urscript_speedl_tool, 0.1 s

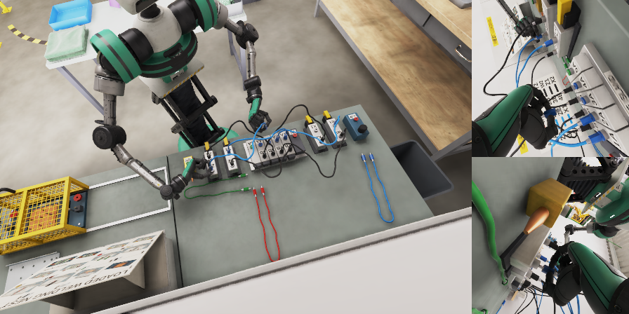R -189 900 414, 96 22 16, -16 1 99, 1, tips 18 35 106, 20 57 108, 7 45 63, -10 43 56, -22 41 51. L 62 845 564, 68 34 -65, 69 1 73, 2, tips 18 -34 106, 18 -58 109, 6 -45 63, -11 -43 56, -22 -42 51. Base. Camera 992, -8 89 45, 100 9 0

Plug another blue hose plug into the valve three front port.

speedl(in_tool([0.014, 0.001, 0.004, 0.00, 0.00, 0.00]), a=5) # right
rq_move(255) # right
set_thumb([0.000, 0.000, 0.000]) # right
set_index([0.000, 0.000, 0.000]) # right
set_middle([0.000, 0.000, 0.000]) # right
set_ring([0.000, 0.000, 0.000]) # right
set_little([0.000, 0.000, 0.000]) # right
speedl(in_tool([0.000, 0.000, 0.000, 0.00, 0.00, 0.00]), a=5) # left
rq_move(255) # left
set_thumb([0.000, 0.000, 0.000]) # left
set_index([0.000, 0.000, 0.000]) # left
set_middle([0.000, 0.000, 0.000]) # left
set_ring([0.000, 0.000, 0.000]) # left
set_little([0.000, 0.000, 0.000]) # left
set_base([0.000, 0.000, 0.00])
